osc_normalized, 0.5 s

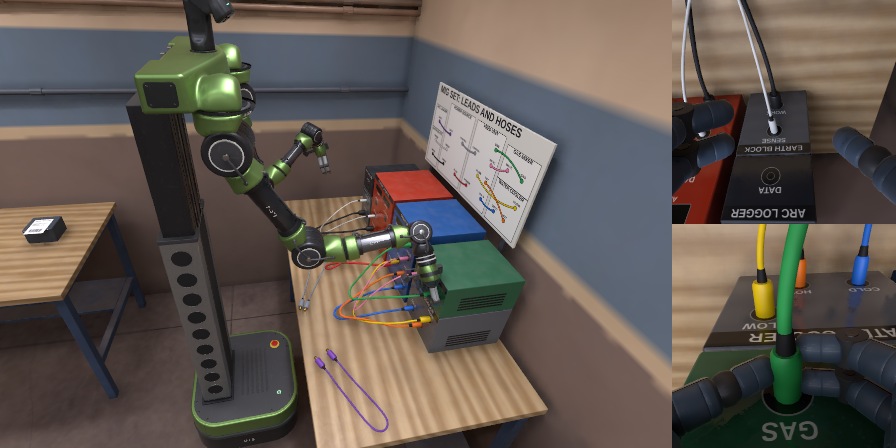R 655 -337 212, 18 1 -98, -4 100 0, 9, tips 0 -12 127, 12 14 130, -12 14 130. L 480 493 292, 34 -7 -94, 20 98 0, 60, tips 0 39 137, 12 -38 138, -12 -38 138. Base. Camera 144 -1079 1061, 20 80 -56, 98 -21 4

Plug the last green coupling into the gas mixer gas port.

[-0.035, 0.005, 0.000, 0.000, 0.000, 0.000, 1.00, 0.000, 0.000, 0.000, 0.000, 0.000, 0.000, 0.000, 0.000, 0.000, 0.000, 0.000, 0.000, 0.000, 0.000, 0.000, 0.05, 0.000, 0.000, 0.000, 0.000, 0.000, 0.000, 0.000, 0.000, 0.000, 0.000, 0.000, 0.000]
